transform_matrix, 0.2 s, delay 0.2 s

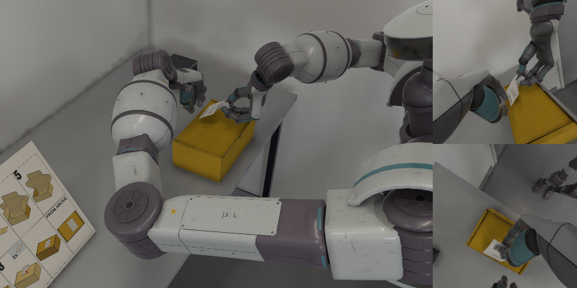R 616 -305 984, 87 -4 -48, -48 0 -87, 0, tips 23 54 150, 29 70 155, 6 60 151. L 699 -232 994, -5 -14 -99, 0 99 -14, 15, tips 20 -54 150, 30 -89 155, 6 -90 155. Base. Camera 156 753 1810, 32 -69 -65, -89 -45 4
right matrix: -0.038 -0.485 0.874 0.616 -0.999 0.001 -0.043 -0.305 0.020 -0.875 -0.484 0.984; gripper: 0.000; thumb: 0.023 0.054 0.150; index: 0.029 0.070 0.155; middle: 0.006 0.060 0.151
left matrix: -0.999 -0.003 -0.050 0.699 0.004 0.990 -0.142 -0.232 0.049 -0.142 -0.989 0.994; gripper: 0.015; thumb: 0.020 -0.054 0.150; index: 0.030 -0.089 0.155; middle: 0.006 -0.090 0.155
base: 0.000 0.000 0.000

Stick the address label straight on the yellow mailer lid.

right matrix: -0.030 -0.488 0.873 0.619 -1.000 0.023 -0.021 -0.305 -0.010 -0.873 -0.488 0.972; gripper: 0.001; thumb: 0.023 0.063 0.147; index: 0.029 0.064 0.153; middle: 0.007 0.058 0.149
left matrix: -0.999 -0.003 -0.050 0.699 0.004 0.990 -0.142 -0.232 0.050 -0.142 -0.989 0.994; index: 0.029 -0.090 0.155; middle: 0.006 -0.089 0.155
